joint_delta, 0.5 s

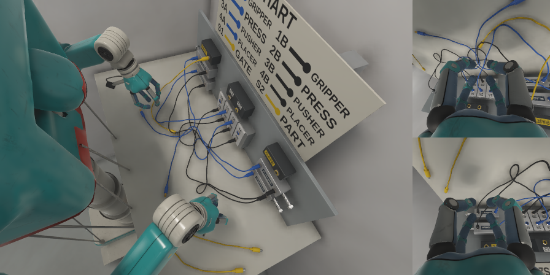R joints -10 22 -16 132 10 -91 -22, 334 -280 160, 44 1 -90, 63 71 31, 30, tips 0 -22 123, 22 0 123, 0 22 123, -22 0 123. L joints -2 17 -33 133 15 -98 -21, 294 132 174, 29 -26 -92, -40 84 -36, 30, tips 0 22 123, 22 0 123, 0 -21 123, -21 0 123. Torso joints 682. Base. Camera 237 -331 764, 26 40 -88, 91 -40 9

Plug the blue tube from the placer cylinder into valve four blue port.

R500500500500500500500501t500500500i500500500m500500500r500500500 L377419578548416511681501t500500500i500500500m500500500r500500500
